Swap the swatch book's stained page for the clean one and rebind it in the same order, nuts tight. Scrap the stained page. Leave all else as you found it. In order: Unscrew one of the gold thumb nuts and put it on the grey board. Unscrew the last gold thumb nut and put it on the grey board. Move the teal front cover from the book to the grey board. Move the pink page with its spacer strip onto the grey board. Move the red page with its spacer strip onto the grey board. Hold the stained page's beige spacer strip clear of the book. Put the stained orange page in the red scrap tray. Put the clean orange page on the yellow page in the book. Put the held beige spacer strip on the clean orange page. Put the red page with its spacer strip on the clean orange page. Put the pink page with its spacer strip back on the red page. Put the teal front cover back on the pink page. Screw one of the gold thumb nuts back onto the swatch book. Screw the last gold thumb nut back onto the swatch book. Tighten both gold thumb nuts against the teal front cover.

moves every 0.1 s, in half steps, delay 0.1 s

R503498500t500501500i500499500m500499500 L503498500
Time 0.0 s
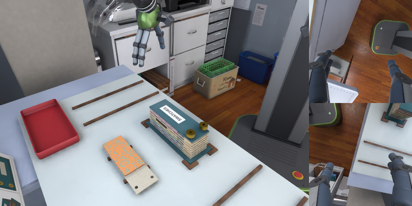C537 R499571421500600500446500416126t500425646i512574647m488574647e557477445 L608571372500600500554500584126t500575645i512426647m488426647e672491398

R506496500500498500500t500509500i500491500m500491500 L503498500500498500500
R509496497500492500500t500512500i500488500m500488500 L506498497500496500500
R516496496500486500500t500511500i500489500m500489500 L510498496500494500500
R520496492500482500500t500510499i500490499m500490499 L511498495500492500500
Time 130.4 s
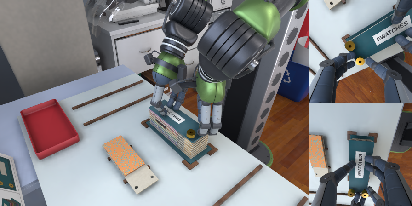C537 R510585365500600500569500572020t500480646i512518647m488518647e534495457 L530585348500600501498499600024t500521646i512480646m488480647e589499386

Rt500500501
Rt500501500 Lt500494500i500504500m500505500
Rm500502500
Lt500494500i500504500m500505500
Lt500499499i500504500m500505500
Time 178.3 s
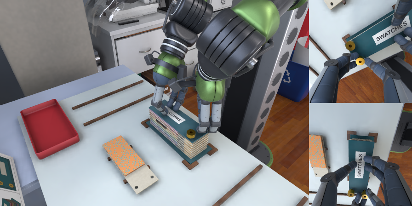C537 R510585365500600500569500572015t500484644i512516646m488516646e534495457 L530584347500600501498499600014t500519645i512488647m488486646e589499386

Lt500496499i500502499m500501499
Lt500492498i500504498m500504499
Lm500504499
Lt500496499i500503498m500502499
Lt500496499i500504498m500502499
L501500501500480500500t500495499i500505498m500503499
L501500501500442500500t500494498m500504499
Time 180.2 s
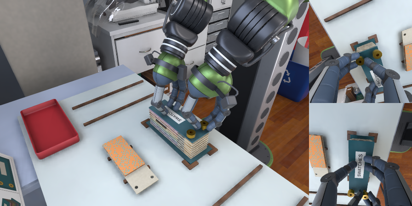C537 R510585365500600500569500572015t500484644i512516646m488516646e534495457 L530584347499600501402499482010t500516645i512489646m488488645e608501405

Lt500495498i500504498m500503499
L501498501500500500500
Li500504499
hold
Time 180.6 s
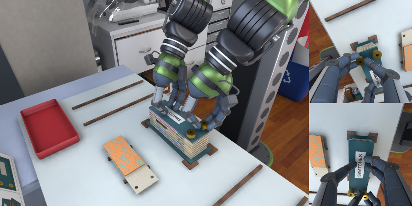C537 R510585365500600500569500572015t500484644i512516646m488516646e534495457 L530583347499600500402499481010t500516645i512489646m488487646e609501405

hold
L500498503
L500494503
L500492503
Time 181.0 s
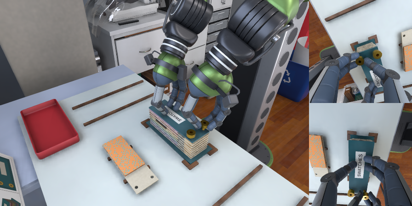C537 R510585365500600500569500572015t500484644i512516646m488516646e534495457 L530583347499600500402499481010t500515644i512488647m488487646e609501405

L501490501
L501488501
L499486501
L499484501
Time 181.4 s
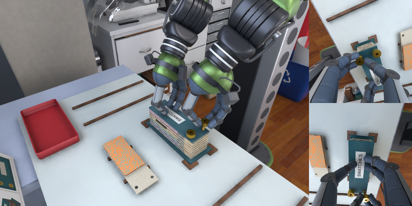C537 R510585365500600500569500572015t500484644i512516646m488516646e534495457 L530582347499600500402499481010t500515644i512488647m488487646e609501406

L499486501
L500490503
hold
L501496501
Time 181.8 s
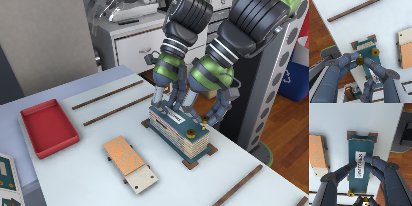C537 R510585365500600500569500572015t500484644i512516646m488516646e534495457 L530580347499600500402499481010t500515644i512488647m488487646e610501406

hold
hold
hold
L506498500500504500500
L511498497500510500500
